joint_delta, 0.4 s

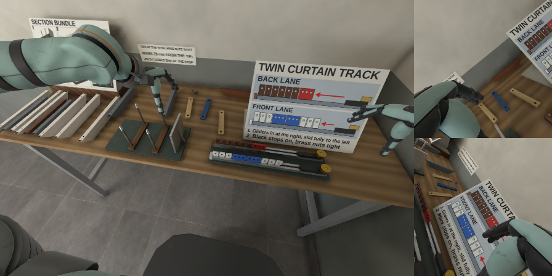R joints 58 106 -50 126 103 -45 30, 442 -304 242, 12 6 -99, 88 45 13, 81, tips 13 -11 103, 18 88 105, 3 90 105. L joints 82 87 -64 129 89 -68 89, 468 203 262, 7 -22 -97, -99 8 -9, 81, tips 13 10 103, 18 -87 105, 4 -89 105. Torso joints 269. Base. Head 12 46. Camera 121 16 551, 61 14 -78, 20 -98 -2

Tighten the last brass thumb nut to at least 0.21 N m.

done
